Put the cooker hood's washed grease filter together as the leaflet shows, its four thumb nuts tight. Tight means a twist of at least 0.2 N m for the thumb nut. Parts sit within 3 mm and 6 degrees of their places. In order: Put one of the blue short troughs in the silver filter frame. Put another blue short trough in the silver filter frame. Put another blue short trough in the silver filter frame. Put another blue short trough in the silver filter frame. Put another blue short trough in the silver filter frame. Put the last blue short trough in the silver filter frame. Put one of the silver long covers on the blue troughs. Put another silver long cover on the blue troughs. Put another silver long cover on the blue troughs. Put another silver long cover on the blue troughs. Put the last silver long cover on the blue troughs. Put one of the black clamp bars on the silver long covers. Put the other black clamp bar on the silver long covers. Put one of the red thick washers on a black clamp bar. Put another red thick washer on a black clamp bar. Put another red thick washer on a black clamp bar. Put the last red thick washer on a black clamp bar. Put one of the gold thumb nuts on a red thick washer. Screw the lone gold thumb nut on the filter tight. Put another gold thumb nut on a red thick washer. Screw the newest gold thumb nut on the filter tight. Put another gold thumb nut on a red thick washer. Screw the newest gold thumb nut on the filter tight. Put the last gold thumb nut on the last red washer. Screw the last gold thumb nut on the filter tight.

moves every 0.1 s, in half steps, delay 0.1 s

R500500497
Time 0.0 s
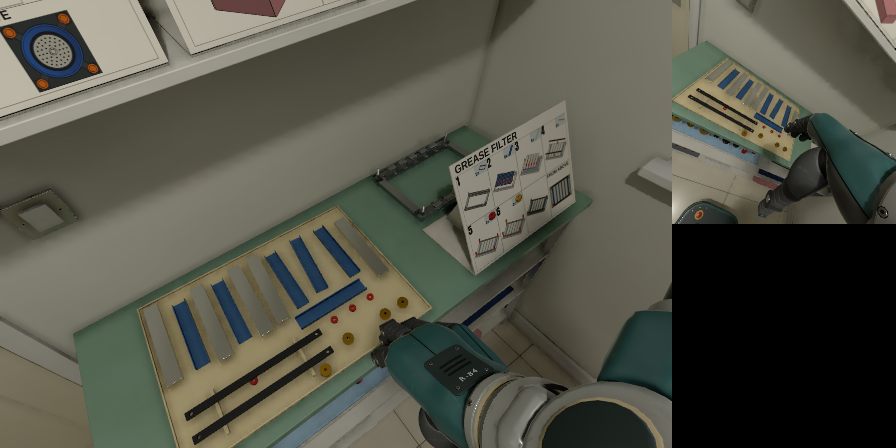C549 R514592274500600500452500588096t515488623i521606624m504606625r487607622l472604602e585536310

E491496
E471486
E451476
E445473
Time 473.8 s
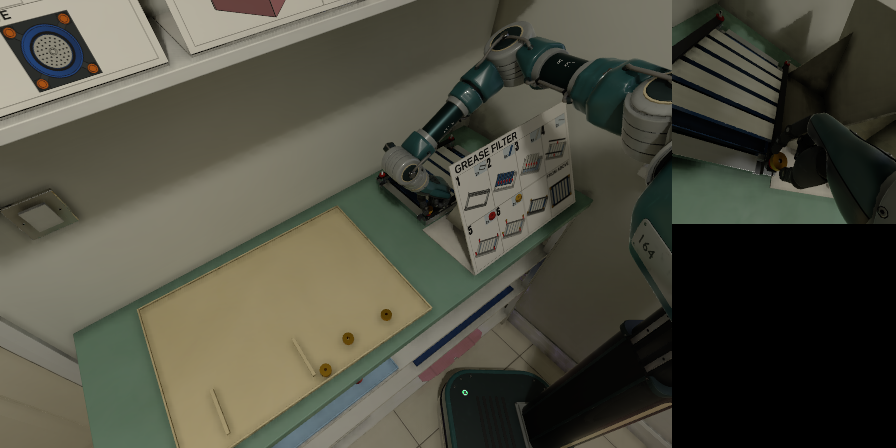C549 R551680421500600500594500534003t502534624i528558625m507545568r490542561l478541556e587586439

Rt511506498i493495497
Rt512507498i494494497
Rt512508497i495493497
Rt511509497i495492497
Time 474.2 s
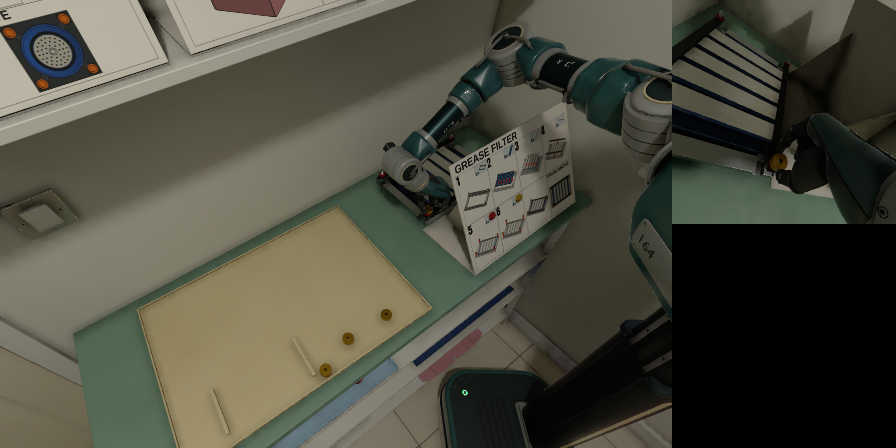C549 R551680422500600500594500534009t508529624i521563625m507545569r490542561l478541556e587586439

hold
Rt505500500i497501500
Rt503498500i499503500
Rt501496500i499504500
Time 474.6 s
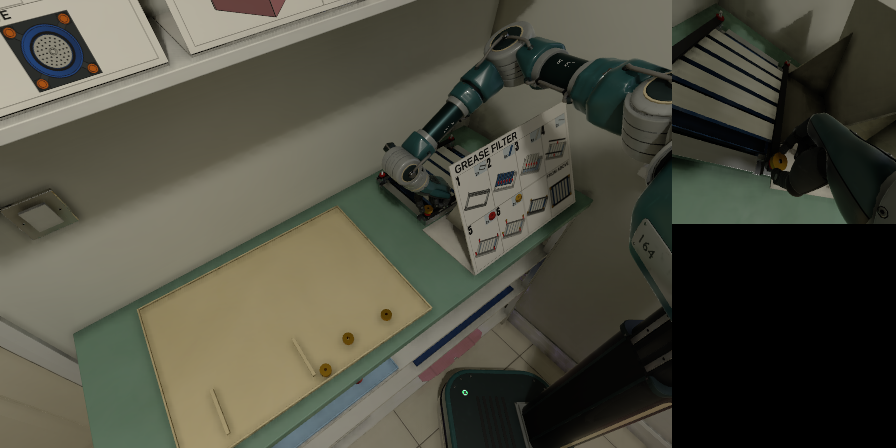C549 R551680421500600500594500534012t514527624i516565625m507545569r490542561l478541556e587586439

Rt497497500i503503500
Rt491500500i509500500
Rt486505500i513496500
Rt486508500i513493500
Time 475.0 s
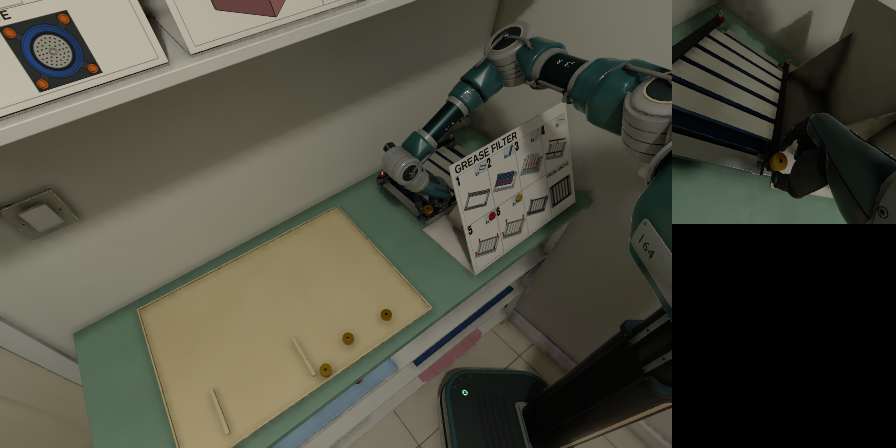C549 R551680421500600500594500534016t509525624i522568625m507545569r490542561l478541556e586586439

Rt493508500i507493500
Rt501509499i499491499
Rt507510499i494490498
Rt508510498i494490497
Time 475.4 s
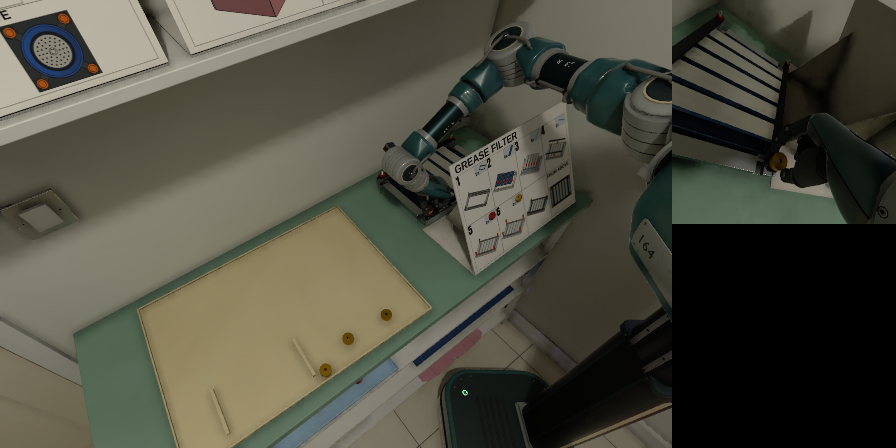C549 R551680421500600500594500534003t500534624i529559625m507545569r490542561l478541556e587586439

Rt509506500i496493498
Rt509506499i496494497
Rt510506499i495494497
Rt511506498i494494497
